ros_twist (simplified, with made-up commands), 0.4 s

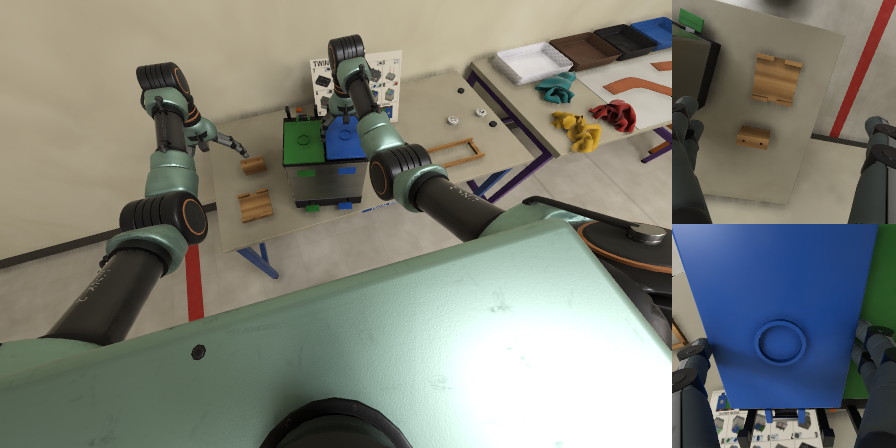R 657 -200 313, -1 -2 -100, 20 98 -2, 126, tips 0 -76 145, 12 69 146, -12 68 146. L 648 204 315, -7 0 -100, -21 98 1, 126, tips 0 84 141, 12 -83 141, -12 -83 142. Base. Camera 115 -17 859, 40 -11 -91, -27 -96 0

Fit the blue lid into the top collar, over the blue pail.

right_twist: {linear: {x: 0.013, y: -0.003, z: 0.007}, angular: {x: 0.06, y: 0.10, z: 0.00}}
right_gripper: {position: 0.112}
right_thumb: {thumb_x: 0.000, thumb_y: 0.000, thumb_z: 0.000}
right_index: {index_x: 0.000, index_y: 0.000, index_z: 0.000}
right_middle: {middle_x: 0.000, middle_y: 0.000, middle_z: 0.000}
left_twist: {linear: {x: 0.000, y: 0.000, z: 0.000}, angular: {x: 0.00, y: 0.00, z: 0.00}}
left_gripper: {position: 0.126}
left_thumb: {thumb_x: 0.000, thumb_y: 0.000, thumb_z: 0.000}
left_index: {index_x: 0.000, index_y: 0.000, index_z: 0.000}
left_middle: {middle_x: 0.000, middle_y: 0.000, middle_z: 0.000}
cmd_vel: {linear: {x: 0.000, y: 0.000}, angular: {z: 0.000}}
